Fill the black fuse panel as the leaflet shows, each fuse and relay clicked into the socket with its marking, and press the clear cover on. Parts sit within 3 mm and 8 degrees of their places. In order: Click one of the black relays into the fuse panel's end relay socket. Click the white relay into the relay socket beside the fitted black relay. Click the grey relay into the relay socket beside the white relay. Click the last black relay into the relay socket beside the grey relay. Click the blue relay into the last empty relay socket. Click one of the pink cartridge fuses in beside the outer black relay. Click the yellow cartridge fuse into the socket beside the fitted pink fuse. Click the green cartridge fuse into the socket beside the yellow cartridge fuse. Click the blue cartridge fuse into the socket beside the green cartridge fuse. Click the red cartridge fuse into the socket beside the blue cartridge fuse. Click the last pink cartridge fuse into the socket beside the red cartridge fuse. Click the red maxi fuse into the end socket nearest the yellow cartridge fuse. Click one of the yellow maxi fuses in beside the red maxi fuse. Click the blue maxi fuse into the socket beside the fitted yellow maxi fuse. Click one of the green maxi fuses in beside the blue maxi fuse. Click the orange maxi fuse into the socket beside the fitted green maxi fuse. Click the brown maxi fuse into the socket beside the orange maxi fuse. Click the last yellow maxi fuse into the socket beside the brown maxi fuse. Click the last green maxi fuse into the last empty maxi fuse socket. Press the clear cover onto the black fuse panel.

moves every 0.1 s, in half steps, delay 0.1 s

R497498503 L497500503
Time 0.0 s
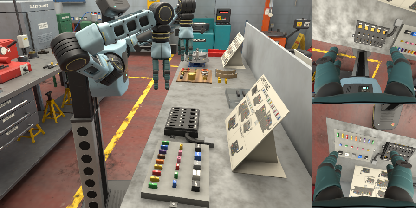C524 R504568458500600500497500600112t519434631i519566631m481566631r481434631e435538434 L534566544500600500503500400112t519566631i519434631m481434631r481566631e510542610

B499505495
B496518484
B493531472
R494494515 L494496515 B491538467
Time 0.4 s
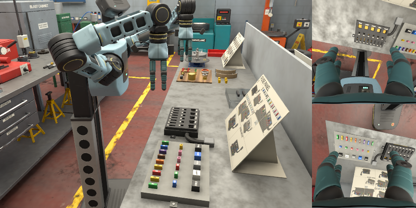C524 R500568459500600501500499600112t519434631i519566631m481566631r481434631e432538437 L533566544500600501499501400112t519566631i519434631m481434631r481566631e510542612

B492535470
B495522480
hold
hold
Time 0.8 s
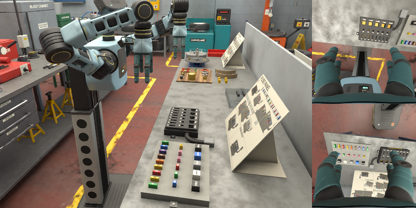C524 R488567471500600499508501600112t519434631i519566631m481566631r481434631e419538451 L528565553500600499492499400112t519566631i519434631m481434631r481566631e512542618

hold
hold
hold
hold
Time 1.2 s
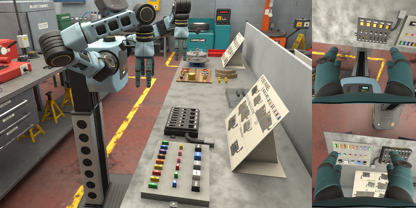C524 R490568466500600501508499600112t519434631i519566631m481566631r481434631e419538451 L529566549500600501492501400112t519566631i519434631m481434631r481566631e512542618

hold
hold
hold
hold
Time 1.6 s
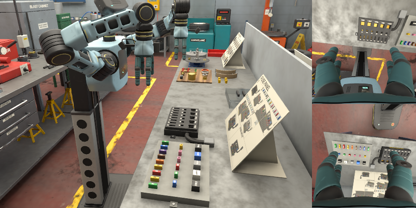C524 R490568467500600500508500600112t519434631i519566631m481566631r481434631e419538451 L529566550500600500492500400112t519566631i519434631m481434631r481566631e512542618

hold
hold
hold
hold
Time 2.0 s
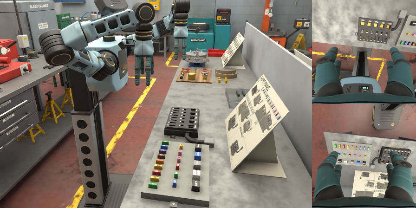C524 R489568468500600500508500600112t519434631i519566631m481566631r481434631e419538451 L529566551500600500492500400112t519566631i519434631m481434631r481566631e512542618

R500504496503498499500
R505512489505496498500
R511524479511492496500
R520538469516488494500e512550472
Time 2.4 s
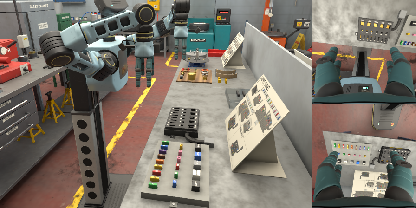C524 R490569466500600502506498600112t519434631i519566631m481566631r481434631e419539451 L529566550500600500492500400112t519566631i519434631m481434631r481566631e512542618

R531556463518482493500e519568465
R543574462521476492500e532580461
R554592466521468492500e544586463
R565606480518460493500e556588465
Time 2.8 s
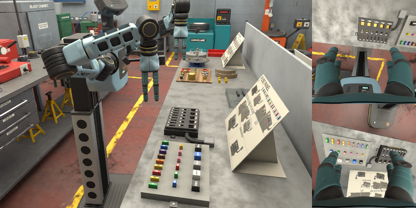C524 R496579460504599515495485599112t519434631i519566631m481566631r481434631e422549445 L529566550500600500492500400112t519566631i519434631m481434631r481566631e512542618

R577618498513450495500e576586470
R587624516508442497500e597578477
R593626531498434499500e610570487
R595622543489428500500e621552498 Le498498499
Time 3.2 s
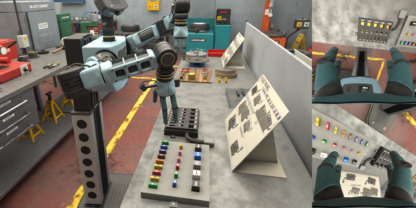C524 R509599459499597524466477591112t519434631i519566631m481566631r481434631e433563440 L529566550500600500492500400112t519566631i519434631m481434631r481566631e512542618

R592612548480422500500e622532509 Le499498497
R588594544470418500500e625508519 Le499500497
R582576533461418500500e619488527 Le500500496
R575558519455424503500e609474536
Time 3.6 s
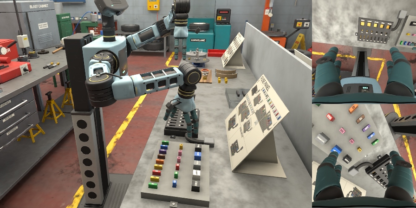C524 R525618466489599511429484569112t519434631i519566631m481566631r481434631e454571441 L529566550500600500492500400112t519566631i519434631m481434631r481566631e512542618

R566538502453430504500e593462538
R558520486450436505500e581454539
R550504476453446504500e561456535
R541492470457456503500e549458532
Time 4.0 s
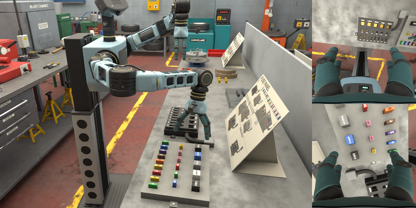C524 R536625465488597480407496537112t519434631i519566631m481566631r481434631e471565447 L529566550500600500492500400112t519566631i519434631m481434631r481566631e512542618

R531488474464468502500e536466527
R521488481473478502500e523476518
R511490490e516484513
R504494495494494499500e507496505
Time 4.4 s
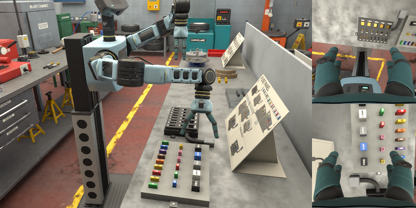C524 R542624461491591460402499520112t519434631i519566631m481566631r481434631e477559452 L529566550500600500492500400112t519566631i519434631m481434631r481566631e512542618

hold
hold
hold
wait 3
R496496505
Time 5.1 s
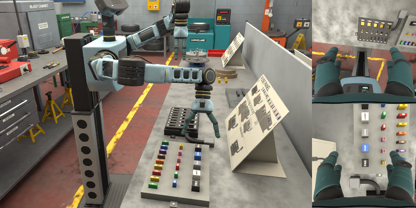C524 R543623460492591459402500518112t519434631i519566631m481566631r481434631e478559452 L529566550500600500492500400112t519566631i519434631m481434631r481566631e512542618

hold
hold
hold
Rt500501500i500499500m500499500r500501500 L498500506
R497504503t500512500i500488500m500488500r500512500 L497502516500494500500e500496515
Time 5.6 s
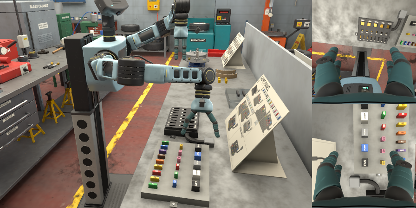C524 R542623460492591459402500518112t519434631i519566631m481566631r481434631e478559452 L529566550500600500492500400112t519566631i519434631m481434631r481566631e512542618

R497510503 L497506532500486500500e498488534
R495516502t500511500i500489500m500489500r500511500 L498508549500478500500e493478556
R495516502t500511499i500490499m500490499r500510499 L498512565500470500500e486472572
R495516502t500511500i500489500m500489500r500511500 L498516580500462500500e480468587
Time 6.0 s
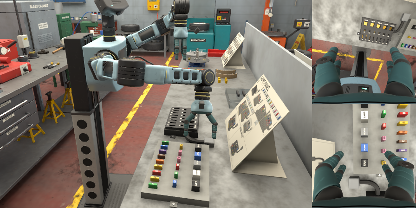C524 R542625460492591459402500518090t519447631i519553631m481553632r481447632e478559452 L529567555500600500501500400112t519566631i519434631m481434631r481566631e512540623

R495516502t500511500i500489500m500489500r500511500 L498518591500456500500e474472596
R495516502t500512500i500488500m500488500r500512500 L499520600500454500500e473482597
R497516503t500512500i500489500m500489500r500511500 L498520601499454502500e475498594
R497516503t500510500i500489500m500489500r500511500 L498520601499452502500
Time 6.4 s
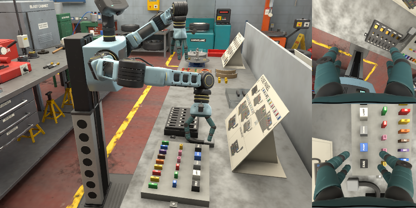C524 R541628460492591459402500518062t519462631i519540631m481540631r481460631e478560452 L529571571501600500526500403112t519566631i519434631m481434631r481566631e507535640

R497516503t500505500i500495500m500495500r500505500 L500522600502452501500
R497518503t500503500i500495500m500495500r500505500 L500522600502452501500
R497518503t500503499i500496499m500496499r500504499 L499522600502454501500
R497516501t500508499i500488498m500488498r500512498 L498522601502452501500
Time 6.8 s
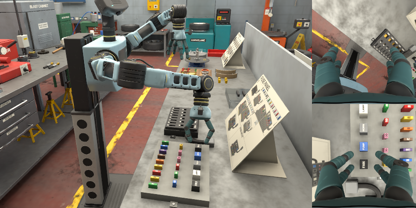C524 R541632460492591459402500518047t519470631i519533631m481533631r481468631e478561452 L529574587500600500552499415112t519566631i519434631m481434631r481566631e503537655

R497516501t500503499i500496499m500496499r500504499 L498520601502452501500
R497516501t500498500i500501500m500501500r500499500 L500520602502452501500
R497518501t500496501 L500522600502454501500
R497516501 L500522600502454501500e449528563
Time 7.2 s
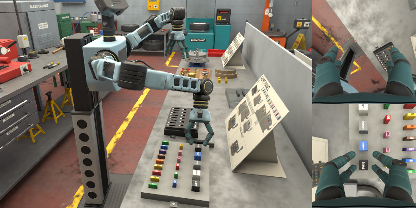C524 R541635461492591459402500518039t519472630i519528630m481528630r481472630e479562452 L528578604500600499574500432112t519566631i519434631m481434631r481566631e496542669

R497516501 L499522600502452501500
R497514501 L499520600502452501500
R497514501 L499520598502452501500
R497510501 L501518590503458499500
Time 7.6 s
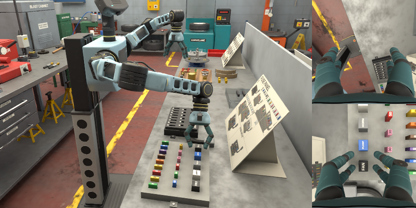C524 R541638461492591459402500518043t519471631i519530631m481530631r481470631e479563452 L528582621500600499590500456112t519566631i519434631m481434631r481566631e486548680

R497506501499500502500 L499518578503462499500
R498504499 L499514563503470499500
L499510548502478501500
L498506534502484501500
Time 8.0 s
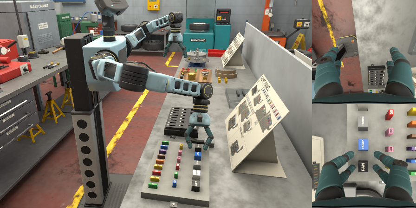C524 R541639461492591458402499518043t519471631i519530631m481530631r481470631e480564453 L529585634500600500597500476112t519566631i519434631m481434631r481566631e479554686

L499504523502490501500
hold
hold
hold
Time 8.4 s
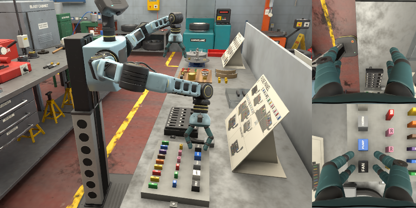C524 R541639461492591458402499518043t519471631i519530631m481530631r481470631e480564453 L529586638500600500598500481112t519566631i519434631m481434631r481566631e476556688

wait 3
L497498501
R496500498 L496498500
hold
hold
R498498499
hold
hold
Rt500517500i500492501
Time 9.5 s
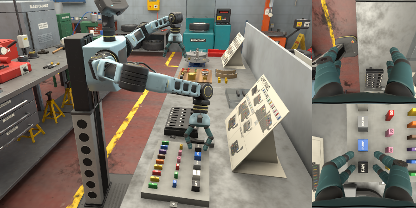C524 R541639460492591458402499518043t519471631i519530631m481530631r481470631e480564452 L528586638500600500598500481112t519566631i519434631m481434631r481566631e476556688

Ri500492502
Rt500517499i500492501
Rt500510499i500490500
Rt500506499i500489499
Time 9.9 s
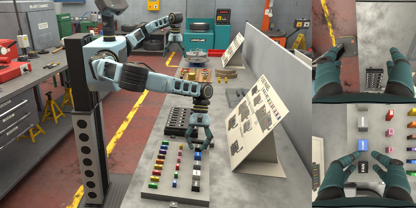C524 R541639460492591458402499518020t519487631i519523632m481530631r481470631e480564452 L528586638500600500598500481112t519566631i519434631m481434631r481566631e476556688

Ri500489499
Ri500489499
Ri500493499
hold
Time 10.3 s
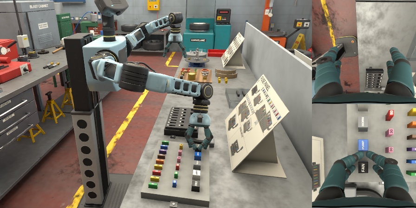C524 R541639460492591458402499518002t519493630i519511631m481530631r481470631e480564452 L528586638500600500598500481112t519566631i519434631m481434631r481566631e476556688

hold
Rt500503500i500496500m500496500r500504500
hold
Rm500496500r500504500
Rt500502500m500496500r500504500
